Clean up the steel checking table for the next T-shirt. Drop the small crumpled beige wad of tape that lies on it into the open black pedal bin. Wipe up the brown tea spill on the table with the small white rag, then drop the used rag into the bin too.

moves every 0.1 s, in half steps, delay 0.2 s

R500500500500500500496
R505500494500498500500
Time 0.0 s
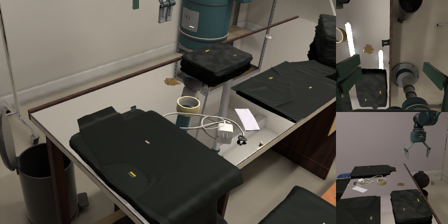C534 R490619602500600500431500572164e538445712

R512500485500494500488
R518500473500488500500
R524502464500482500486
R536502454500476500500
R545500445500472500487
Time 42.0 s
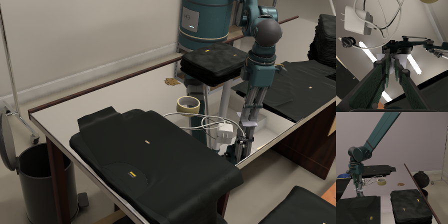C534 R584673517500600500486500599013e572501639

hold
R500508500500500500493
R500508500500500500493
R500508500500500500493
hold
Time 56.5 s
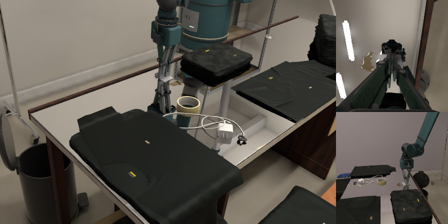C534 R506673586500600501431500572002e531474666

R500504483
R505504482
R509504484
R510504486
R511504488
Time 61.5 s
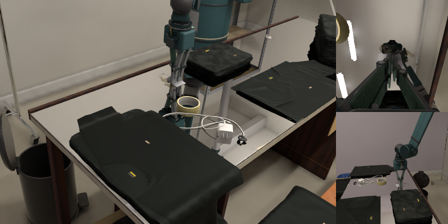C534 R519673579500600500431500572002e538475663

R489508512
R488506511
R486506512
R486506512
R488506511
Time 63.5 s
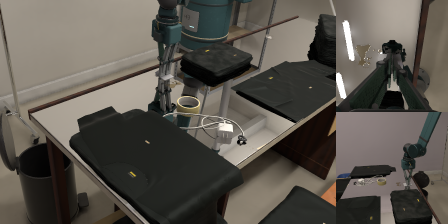C534 R507673591500600500431500572002e531473668

hold
hold
hold
R498506497
R497506492
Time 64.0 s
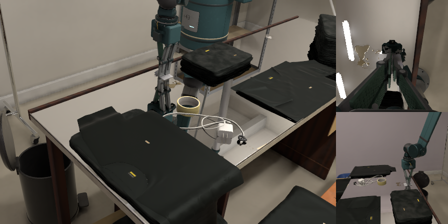C534 R507673591500600500431500572002e531473668

R498506489
R497506488
R497506485
R496506483
R496506483
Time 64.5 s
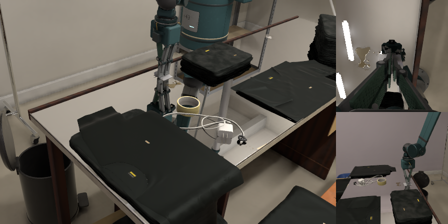C534 R506673589500600501431499572002e531473667

R496506483
R498504482
R500506483
R502508484
R500508483
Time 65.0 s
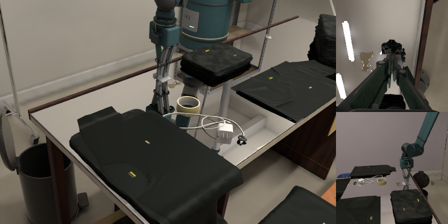C534 R505673585500600501431499572002e530475665

R500508483
R502506484
R503504486
R504504485
R506504484
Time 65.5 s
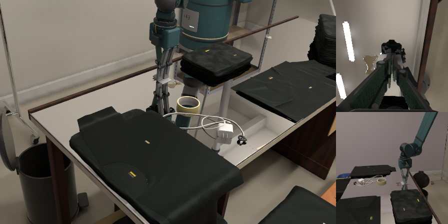C534 R505673581500600501431499572002e531476664

R507504486
R505506487
R508506487
R510506486
R510506486
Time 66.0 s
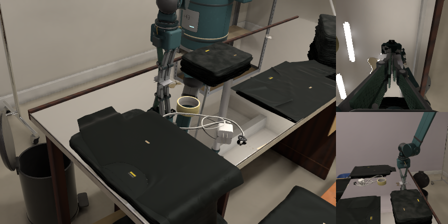C534 R507673578500600501431499572002e532477663

R509506489
R509506489
R511506488
R511506488
R510506486
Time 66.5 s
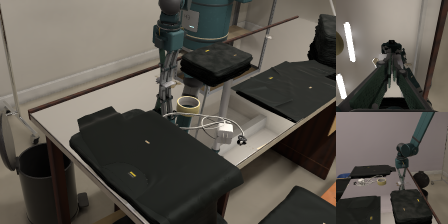C534 R509673575500600501431499572002e533477662

R510506486
R511506488
R511506488
R510504486
R510506486
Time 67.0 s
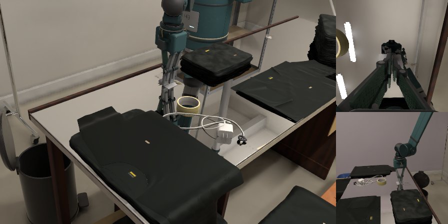C534 R512673572500600501431499572002e535478660

R511506488
R514506488
R514506488
R513506491
R514506493
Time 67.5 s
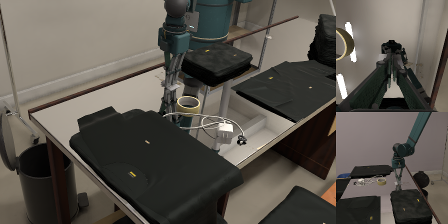C534 R515673569499600501431499572002e536479659

R514506495
R513506498
R514506500
R517506500
R517506503
